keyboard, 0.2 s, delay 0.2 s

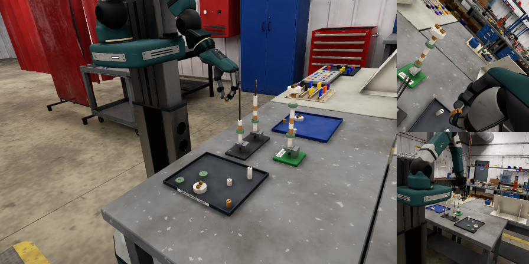R 68 223 745, 0 100 0, 77 0 -64, 6, tips 15 35 125, 21 58 125, 4 55 125. Base. Camera 473, -3 42 91, 100 8 0

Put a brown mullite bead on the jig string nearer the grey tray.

> r14 x6
